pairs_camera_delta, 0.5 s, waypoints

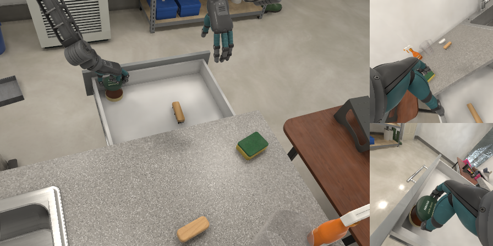R -297 -168 1243, -12 56 82, 93 -23 29, 74, tips 16 3 124, 23 93 126, 7 92 125, -10 43 55. L 81 -239 938, -12 59 80, -35 -78 52, 96, tips 15 12 123, 21 -106 124, 4 -106 125, -13 -107 122. Base. Camera 1017, 12 -59 -80

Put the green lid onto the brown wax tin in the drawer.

R: position x=-5 y=+18 z=+27 rotation rx=+0.4 ry=-0.2 rz=+0.3 grip=-15 thumb thumb_x=+1 thumb_y=+14 thumb_z=+0 index index_x=-1 index_y=-7 index_z=+1 middle middle_x=+0 middle_y=-8 middle_z=+0 ring ring_x=+0 ring_y=+0 ring_z=+0 | L: position x=+0 y=+0 z=+0 | base forward=+0 left=+0 turn_left=+0.0
